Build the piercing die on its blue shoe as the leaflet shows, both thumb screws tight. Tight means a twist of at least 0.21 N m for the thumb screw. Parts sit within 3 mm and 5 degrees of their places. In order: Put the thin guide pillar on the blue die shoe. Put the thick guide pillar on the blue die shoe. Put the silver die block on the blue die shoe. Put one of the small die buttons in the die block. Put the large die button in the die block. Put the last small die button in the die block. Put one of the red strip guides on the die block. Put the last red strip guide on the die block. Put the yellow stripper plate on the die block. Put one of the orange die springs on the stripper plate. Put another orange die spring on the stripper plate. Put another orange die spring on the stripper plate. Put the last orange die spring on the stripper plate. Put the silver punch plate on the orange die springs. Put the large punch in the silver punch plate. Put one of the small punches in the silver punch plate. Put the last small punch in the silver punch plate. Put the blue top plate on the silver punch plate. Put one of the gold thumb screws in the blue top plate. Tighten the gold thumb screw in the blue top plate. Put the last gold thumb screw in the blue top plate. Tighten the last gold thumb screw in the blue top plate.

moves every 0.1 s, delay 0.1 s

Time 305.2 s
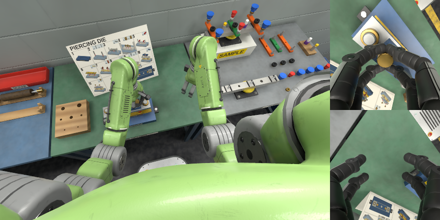C568 R529664351500600500449500414061t518462646i518538647m482538647r482462647e540620276 L462673335500600500433500426000t519506645i518495646m482495645r482506646e450635262 E487567

L499498499500554500500
L499498499500554500500
L499498499500554500500
L499498499500554500500
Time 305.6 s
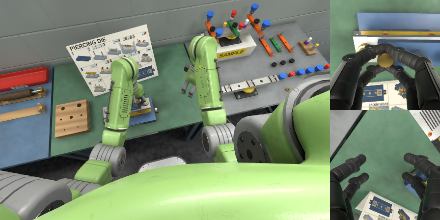C568 R529664351500600500449500414061t518462646i518538647m482538647r482462647e539620276 L461673335500600499400500497000t519506645i518496646m482496645r482506646e450632262 E487567

L499498499501553500500
L499498499501554500500
L499498500500554500500
L499498500500554500500
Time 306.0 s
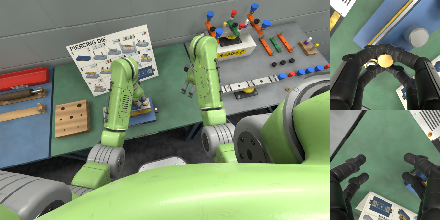C568 R529664351500600500449500414061t518462646i518538647m482538647r482462647e539620276 L461673335500600500428500570000t519506645i518496646m482496645r482506646e450630262 E487567

L499498500501554500500
L500498500501554500500
L500498499500553500500
L500498499500553500500
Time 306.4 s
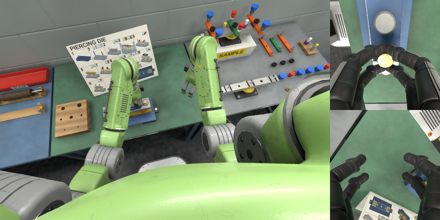C568 R529664351500600500449500414061t518462646i518538647m482538647r482462647e540620277 L461673335500600500500500600000t519506645i518495646m482496645r482506646e450627261 E487567

L500498500500554500500
L500498499500554500500
L500498499500554499500
L500498499500554499500m500528482
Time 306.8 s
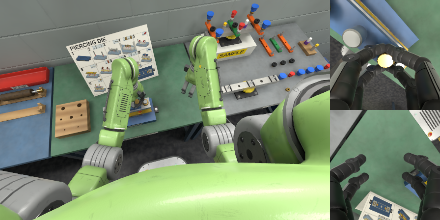C568 R529664351500600500449500414061t518462646i518538647m482538647r482462647e540620277 L461673335499600499571501570000t519505644i518495646m482497644r482506646e450624260 E487567

L501499500501554500500
L501499499501554500500t499485492i500530481m500524485r500472483
L500498499500554500500t499496497i500515491m500510494r500486492
L500499499500542499500t499509502i500497498m500491501r500503499
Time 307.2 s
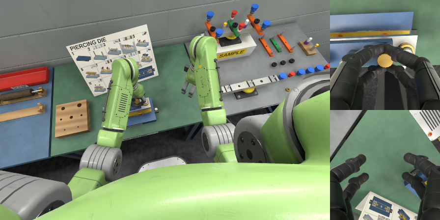C568 R529664351500600500449500414061t518462646i518538647m482538647r482462647e540620277 L461673335499600500600501498000t519503644i518494647m482498644r482508646e450621260 E487567

L501499499500521499500t499513502i500489499m500485502r500509500
Lt499514503i500491500m500484503
Lt499510502i500491501m500487503
Lt500503501i500497501
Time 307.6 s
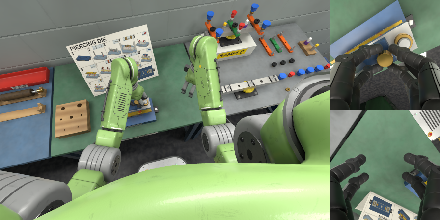C568 R529664351500600500449500414061t518462646i518538647m482538647r482462647e540620277 L462673335500600500595500470016t519517646i518485646m482486646r482516646e450620259 E487567

Lt500499500m500494501e501492501
hold
L498500498500500500500t500499500m500495501
L498500498500496500500
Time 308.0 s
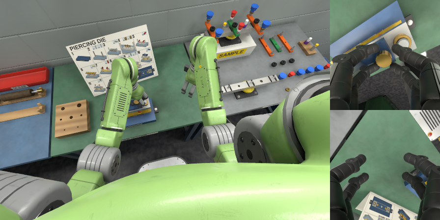C568 R529664351500600500449500414061t518462646i518538647m482538647r482462647e539620276 L462673335500600500595500470018t518517646i518483647m482483646r482517647e449619259 E487567

L498500498500477500500
L498501498500456500500
L498501498500445500500
L499500499500443500500m500498501
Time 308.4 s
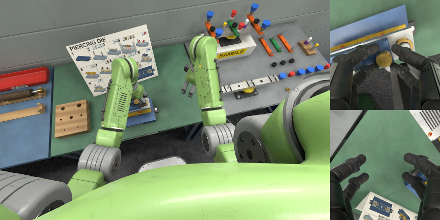C568 R529664351500600500449500414061t518462646i518538647m482538647r482462647e539620276 L461673335500600500599500512018t518517647i518483647m482480647r482517647e449622259 E487567

L500499499500443500500m500502500
L500499499500444500500m500504499
L500500498500444500500
L500500498500444500500i500497500
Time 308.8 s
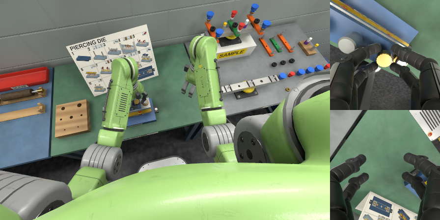C568 R529664351500600500449500414061t518462646i518538647m482538647r482462647e539620276 L461673335500600500557500582017t518517647i518485646m482482647r482517647e450625260 E487567

L500499499500444500500
L500499499500448500500t500503500i500497500m500498500r500503500
L502499500500467500500t500508500i500492500m500492500r500508500
L505499500500488500500
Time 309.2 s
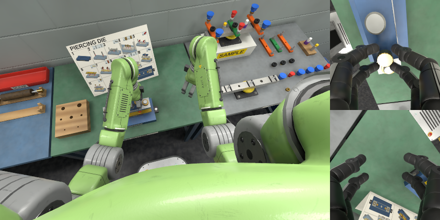C568 R529664351500600500449500414061t518462646i518538647m482538647r482462647e540620277 L462673335500600500483500599021t518519647i518482647m482482647r482518647e450627261 E487567

L507498500
L507499500
L507499500
L506499500
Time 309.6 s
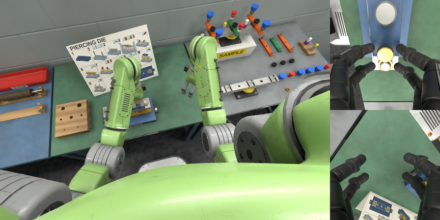C568 R529664351500600500449500414061t518462646i518538647m482538647r482462647e539620276 L464673336500600500479500598034t518525647i518475646m482475647r482525647e451627262 E487567

L504499500
hold
L500499499
Lt500497500i500503500m500503500r500497500
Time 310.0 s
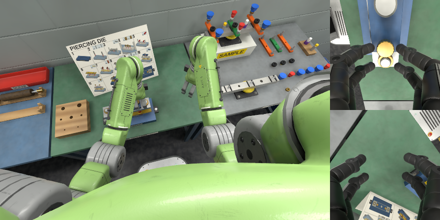C568 R529664351500600500449500414061t518462646i518538647m482538647r482462647e539620276 L466672336500600500479500598034t518525647i518475646m482475647r482525647e451627262 E487567

Lt500491500i500508500m500508500r500492500
Lt500488500i500512500m500512500r500488500
Lt500492500i500509500m500509500r500491500
Lt500492496i500511495m500509496r500491496
